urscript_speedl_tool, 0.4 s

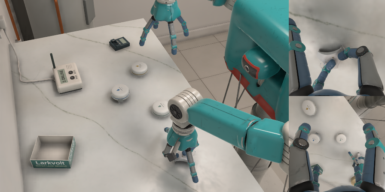R 59 559 831, 0 100 0, 34 0 -94, 126, tips 0 -73 123, 72 0 123, 0 72 123, -72 0 123. L 102 787 559, 1 100 0, -93 1 -37, 11, tips 0 12 111, 93 0 111, 0 -13 113, -96 0 109. Camera 811, 0 70 72, 100 0 0

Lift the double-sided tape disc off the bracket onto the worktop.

speedl(in_tool([0.000, 0.000, 0.000, 0.00, 0.00, 0.00]), a=5) # right
rq_move(0) # right
set_thumb([0.000, 0.000, 0.000]) # right
set_index([0.000, 0.000, 0.000]) # right
set_middle([0.000, 0.000, 0.000]) # right
set_ring([0.000, 0.000, 0.000]) # right
speedl(in_tool([0.000, -0.001, -0.019, 0.00, 0.00, 0.00]), a=5) # left
rq_move(233) # left
set_thumb([0.000, 0.000, 0.000]) # left
set_index([0.000, 0.000, 0.000]) # left
set_middle([0.000, 0.003, -0.003]) # left
set_ring([0.000, 0.000, 0.000]) # left
